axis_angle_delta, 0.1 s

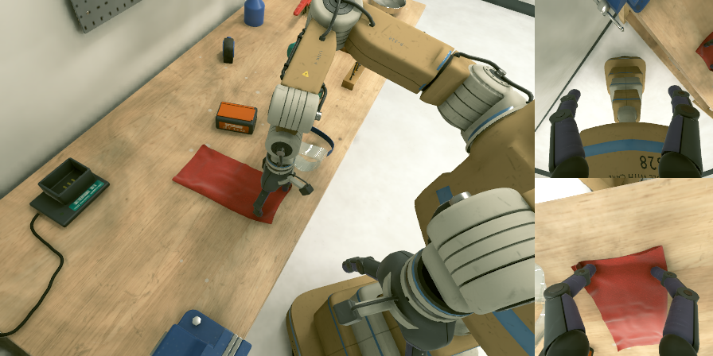R 354 -338 16, 0 0 -100, 83 55 0, 82, tips 0 -50 146, 0 48 146. L 347 5 277, 0 0 -100, 0 -100 0, 126, tips 0 75 146, 0 -74 147. Camera 536 38 709, -22 -52 -82, -96 27 9

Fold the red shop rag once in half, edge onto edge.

right position: -0.3 -0.2 -0.2; rotation: -0.57 0.81 -0.17 0.2; gripper: 9.7; thumb: 0.0 -0.7 -0.1; index: 0.0 0.9 0.0
left position: 0.0 0.0 0.0; rotation: -0.73 -0.68 0.11 0.1
